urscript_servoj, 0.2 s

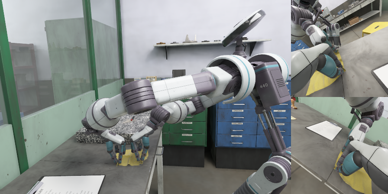R joints 82 -22 -93 90 -147 69 -118, 321 558 880, -14 12 -98, 57 82 2, 0, tips 21 45 153, 25 64 155, 9 54 84. L joints 52 89 -52 88 119 -97 -130, 390 649 868, -13 -1 -99, 59 81 -9, 0, tips 23 -46 154, 26 -65 155, 9 -56 79. Torso joints 472. Camera -532 1104 1401, 80 -56 -19, -58 -81 -4
servoj([1.4288, -0.3840, -1.6309, 1.5631, -2.5609, 1.2050, -2.0663]) # right
rq_move(255) # right
set_thumb([0.021, 0.045, 0.153]) # right
set_index([0.025, 0.064, 0.155]) # right
set_middle([0.009, 0.054, 0.084]) # right
servoj([0.9034, 1.5508, -0.8997, 1.5396, 2.0794, -1.6996, -2.2647]) # left
rq_move(255) # left
set_thumb([0.023, -0.046, 0.154]) # left
set_index([0.026, -0.065, 0.155]) # left
set_middle([0.009, -0.056, 0.079]) # left
set_torso([0.472])

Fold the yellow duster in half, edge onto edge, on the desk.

servoj([1.4341, -0.3907, -1.6275, 1.5505, -2.5546, 1.2039, -2.0732]) # right
rq_move(215) # right
set_thumb([0.021, 0.032, 0.153]) # right
set_index([0.022, 0.085, 0.155]) # right
set_middle([0.008, 0.055, 0.092]) # right
servoj([0.9042, 1.5462, -0.8985, 1.5361, 2.0764, -1.7035, -2.2620]) # left
set_thumb([0.022, -0.059, 0.150]) # left
set_index([0.028, -0.051, 0.150]) # left
